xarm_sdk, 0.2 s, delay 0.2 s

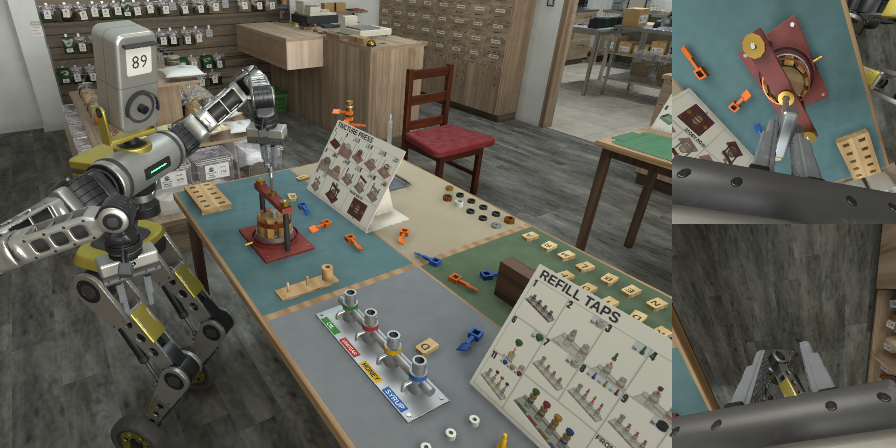R 326 -419 182, 0 0 -100, -62 -79 0, 38. L 374 184 273, -1 12 -99, -100 -9 0, 16. Base. Camera 960 -1083 817, -25 84 -48, 96 29 0
right.set_servo_cartesian([326.1, -418.8, 182.3, 179.9, -0.2, -38.2])
right.set_gripper_position(297)
left.set_servo_cartesian([373.8, 183.9, 272.9, 179.9, 7.1, -85.0])
left.set_gripper_position(121)
base.move(0.0, 0.0, 0.0)

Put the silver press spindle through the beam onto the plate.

left.set_servo_cartesian([373.8, 183.9, 266.9, 180.0, 7.1, -85.0])
left.set_gripper_position(0)
